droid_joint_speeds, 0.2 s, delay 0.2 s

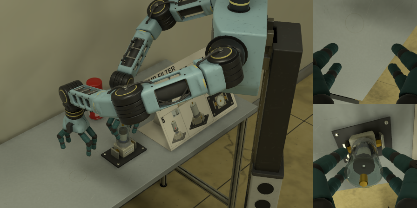R joints 72 9 -113 76 77 -61 -149, 430 -7 930, 0 0 -100, -74 -68 0, 52, tips 19 -34 131, 19 34 131, -19 34 131, -19 -34 131. L joints 75 32 -99 71 -97 70 -150, 541 187 1001, -1 0 -100, -98 20 1, 81, tips 19 49 131, 19 -49 131, -19 -49 131, -19 49 131. Torso joints 911. Base. Camera 48 1472 2161, 14 -80 -59, -98 -18 1

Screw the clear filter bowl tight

[0.00, 0.00, 0.00, 0.00, 0.00, 0.00, 0.00, 0.54, 0.000, 0.000, 0.000, 0.000, 0.000, 0.000, 0.000, 0.000, 0.000, 0.000, 0.000, 0.000, 0.00, 0.00, 0.00, 0.00, 0.00, 0.00, 0.00, 0.27, 0.000, 0.000, 0.000, 0.000, 0.000, 0.000, 0.000, 0.000, 0.000, 0.000, 0.000, 0.000, 0.000, 0.000, 0.000, 0.00]
